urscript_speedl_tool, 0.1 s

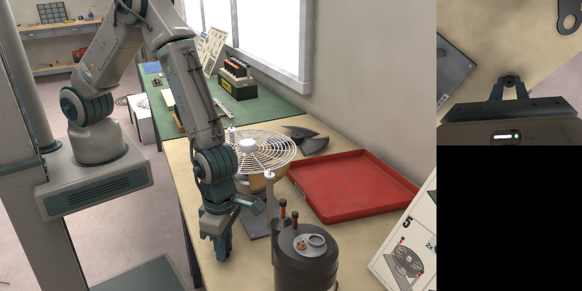R -33 543 574, 0 100 0, -41 0 -91, 24. Camera 560, -4 44 90, 100 8 0

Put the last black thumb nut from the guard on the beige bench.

speedl(in_tool([0.000, 0.000, 0.000, 0.00, 0.00, 0.00]), a=5)
rq_move(120)
